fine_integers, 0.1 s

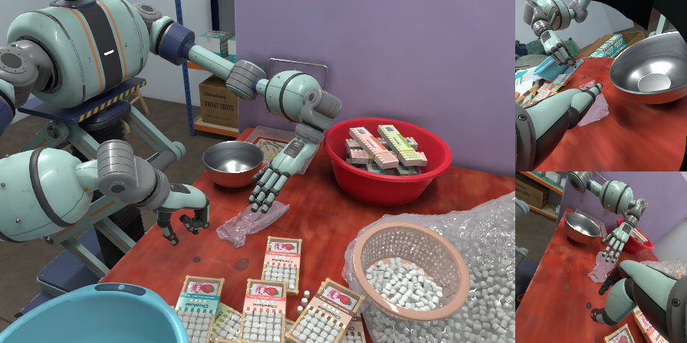R 480 -287 76, -3 -1 -100, 45 89 -2, 16, tips 15 25 124, 15 69 125, 6 44 74, -10 40 66. L 585 -25 25, 0 5 -100, 40 92 4, 30, tips 55 -104 75, 26 -144 97, 4 -154 102, -18 -145 97. Camera 816 -736 575, -32 77 -55, 92 39 0
48038,-28663,7638,-7227,-30332,262,1633,1494,2487,12427,1548,6889,12539,647,4351,7416,-989,4010,6593,58507,-2530,2462,-6399,-30702,-718,2964,5525,-10401,7458,2645,-14372,9702,437,-15358,10191,-1763,-14472,9706

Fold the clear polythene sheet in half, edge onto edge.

48861,-27142,7704,-7360,-30319,224,1623,1481,2467,12419,1552,6944,12543,638,4357,7388,-994,4024,6513,58583,-2450,2152,-6393,-30658,-706,2957,5585,-10340,7456,2638,-14401,9719,482,-15331,10186,-1752,-14412,9777
